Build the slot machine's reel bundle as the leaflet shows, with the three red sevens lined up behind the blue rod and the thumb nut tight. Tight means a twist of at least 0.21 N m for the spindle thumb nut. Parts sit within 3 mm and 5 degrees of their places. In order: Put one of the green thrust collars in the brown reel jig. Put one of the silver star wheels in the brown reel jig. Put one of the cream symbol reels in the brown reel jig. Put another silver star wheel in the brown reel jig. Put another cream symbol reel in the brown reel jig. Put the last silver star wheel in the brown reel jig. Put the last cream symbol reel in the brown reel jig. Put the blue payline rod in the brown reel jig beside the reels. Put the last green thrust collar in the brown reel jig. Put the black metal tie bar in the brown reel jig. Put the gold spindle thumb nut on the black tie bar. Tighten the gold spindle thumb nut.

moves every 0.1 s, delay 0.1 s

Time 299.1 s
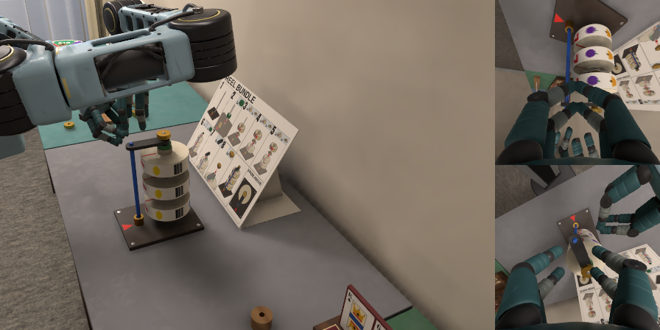C532 R443616470500600501484499599040t519472631i519528631m481528631r481472631e488553409 L430636486562562452562500579000t519502630i519493631m481495631r481505631e325578531

R481498488500480500500 L488497512502505502500
R483498489500481501500 L489498512502505502500
R487499490500485501500 L491498509
R491499492500489500500 L493498507501503501500
R495499495500494500500
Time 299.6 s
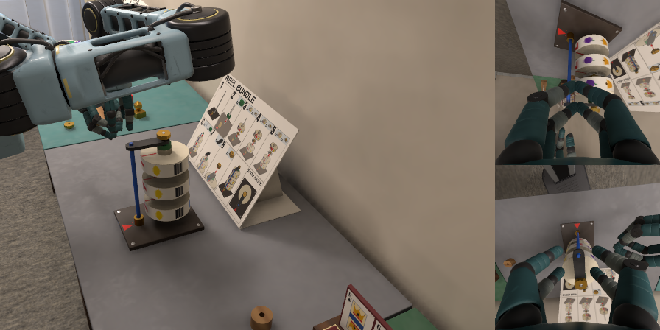C532 R436615466499600500457499590040t519472631i519528631m481528631r481472631e487554410 L426635491557564449567499574000t519502630i519493631m481495631r481505631e322576530

hold
L500499499
hold
hold
R502500496500497500500t500488500i500512500m500512500r500488500 L500500502500501501500t500482489i500531479m500532477r500468477
R505499493500495500500t500476500i500524500m500524500r500476500 L500500505501502501500t500512504i500501500m500501500r500499500
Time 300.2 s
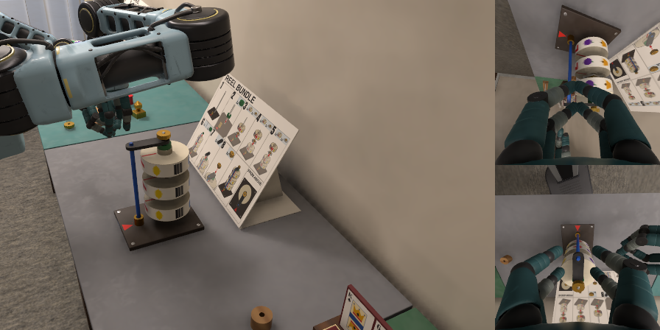C532 R435615465499600500453499588043t519470631i519530631m481529631r481471631e487554410 L425635492556565449568500573000t519502630i519493631m481495631r481505631e321576530

R509499488500491500500t500466500i500534500m500535500r500466500 L500500507501503501500t500542507i500457505m500455505r500545505
R512498485500488500500t500472500i500530500m500530500r500470500 L501499507501503501500t500560501i500445501m500441500r500556501
R516498481500484500500r500481499 L501500507501503501500t500550498i500445499m500444498r500557498
R518498478500482500500t500494499i500509499 L500501507502503501500t500530494r500534494
R520499476500480500500e510499469 L500501507502503501500i500485496
